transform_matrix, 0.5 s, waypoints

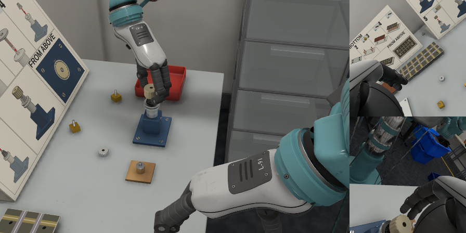R 510 -256 118, 0 1 -100, -58 81 1, 39, tips 15 20 124, 24 74 126, 6 74 125. L 387 136 228, 0 0 -100, -100 0 0, 96, tips 15 12 123, 21 -106 124, 4 -106 125. Base. Camera 427 378 614, 4 -75 -66, -100 -7 1
right matrix: -0.812 -0.584 0.000 0.510 -0.584 0.812 0.007 -0.256 -0.005 0.006 -1.000 0.118; gripper: 0.039; thumb: 0.015 0.020 0.124; index: 0.024 0.074 0.126; middle: 0.006 0.074 0.125
left matrix: 0.000 -1.000 0.000 0.387 -1.000 0.000 0.000 0.136 0.000 0.000 -1.000 0.228; gripper: 0.096; thumb: 0.015 0.012 0.123; index: 0.021 -0.106 0.124; middle: 0.004 -0.106 0.125
base: 0.000 0.000 0.000

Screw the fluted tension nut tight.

right matrix: -0.820 -0.573 -0.001 0.510 -0.573 0.820 -0.002 -0.257 0.002 -0.001 -1.000 0.118; gripper: 0.030; thumb: 0.015 0.024 0.124; index: 0.024 0.067 0.126; middle: 0.006 0.069 0.125
left matrix: 0.000 -1.000 0.000 0.387 -1.000 0.000 0.000 0.135 0.000 0.000 -1.000 0.228
